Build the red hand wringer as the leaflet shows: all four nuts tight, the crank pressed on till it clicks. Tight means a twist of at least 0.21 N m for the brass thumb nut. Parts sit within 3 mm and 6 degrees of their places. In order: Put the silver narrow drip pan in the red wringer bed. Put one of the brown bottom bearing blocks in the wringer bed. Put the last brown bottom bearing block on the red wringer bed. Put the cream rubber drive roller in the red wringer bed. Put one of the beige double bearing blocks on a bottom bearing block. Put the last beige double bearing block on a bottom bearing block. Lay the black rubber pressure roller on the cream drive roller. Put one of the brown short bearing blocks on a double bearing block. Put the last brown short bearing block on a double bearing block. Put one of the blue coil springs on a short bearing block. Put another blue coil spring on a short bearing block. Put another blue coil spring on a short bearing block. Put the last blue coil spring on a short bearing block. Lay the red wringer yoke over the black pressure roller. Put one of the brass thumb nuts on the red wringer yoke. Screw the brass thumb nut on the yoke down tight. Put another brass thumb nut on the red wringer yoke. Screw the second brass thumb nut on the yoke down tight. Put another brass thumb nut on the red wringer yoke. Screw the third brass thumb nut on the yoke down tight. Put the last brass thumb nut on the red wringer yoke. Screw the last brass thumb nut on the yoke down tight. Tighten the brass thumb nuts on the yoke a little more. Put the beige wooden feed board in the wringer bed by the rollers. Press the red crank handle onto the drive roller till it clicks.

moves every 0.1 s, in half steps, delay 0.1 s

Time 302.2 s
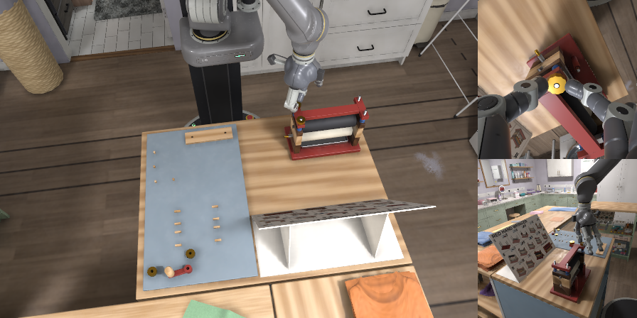C557 R536714439500600500557500582020t500476675i530604673m500520677r470603673e468590487

R498498501500600500500i500495503r500499500
R499500503501600502500t500515494i500493503r500496502
R500500500502600499500r500495502
R500500500502600499500i500497501r500496502
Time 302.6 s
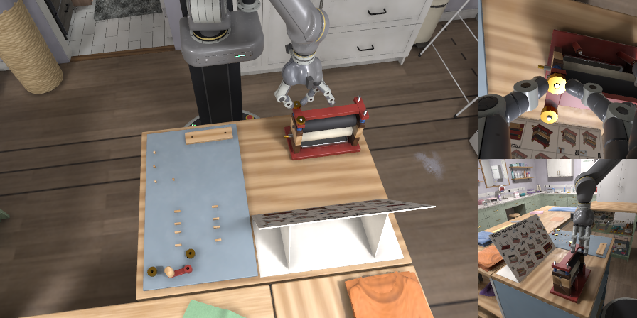C557 R536714438500600500598500519020t500476675i530598675m500520677r470600674e471589490

R500500500500598500500i500497501r500496501
R500500500500598500500
R500500500500600500500
R500500500500600500500
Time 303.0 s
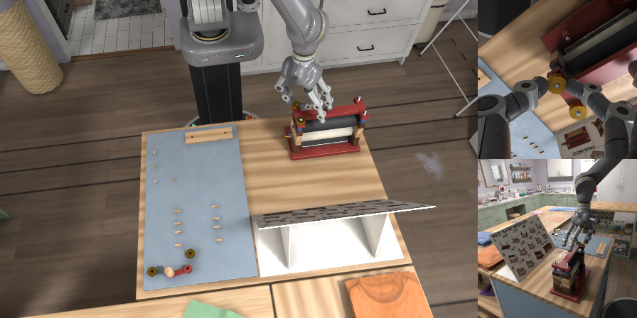C557 R536714438500600501583500444020t500477675i530595676m500520677r470595676e473589492

R500500500500600500500
R500500500502600499500
R500500500502598499500
R498500501500600500500t500516494m500477491r500499501
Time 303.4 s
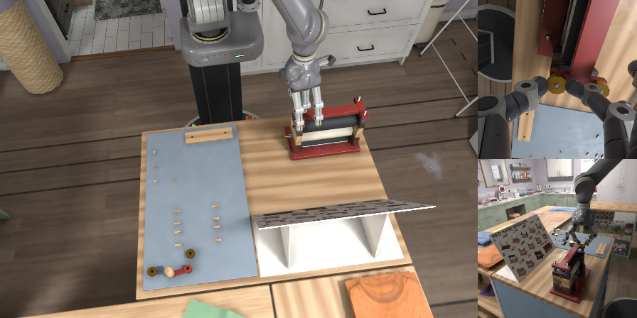C557 R535714438501600501520501402020t500477675i530594676m500520677r470595676e475588493

R498500501500600500500
R497500499500600500500
R497500499500598500500
R497500499500596500500t500515494m500478491
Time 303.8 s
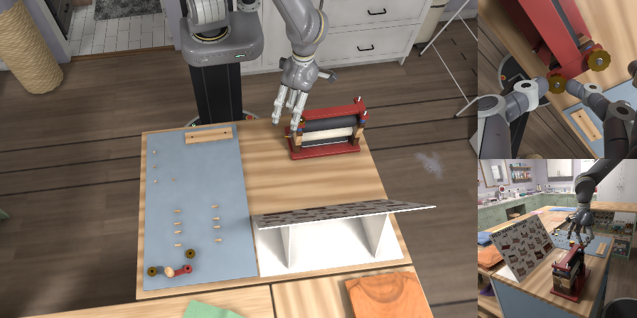C557 R535714438501600501445501416020t500477675i530594676m500520677r470594676e477588495

R497500499501596502500
R500500500501596502500m500480491
R500502500500596500500
R498502501500594500500
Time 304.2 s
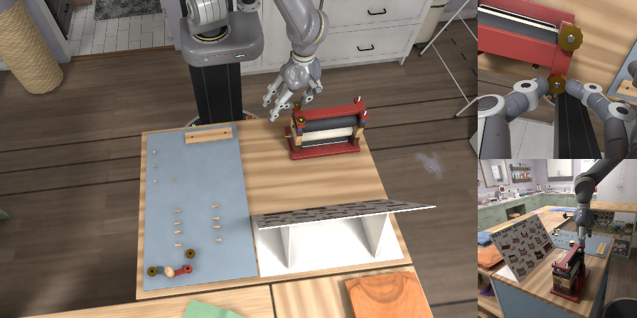C557 R535714439501600500403501476020t500477675i530594676m500520677r470594676e478588496

R498500501500594500500m500478491e498500501
R500500500500596500500t500517493m500477490
R498500501500596500500m500476490
R500500500501580502500
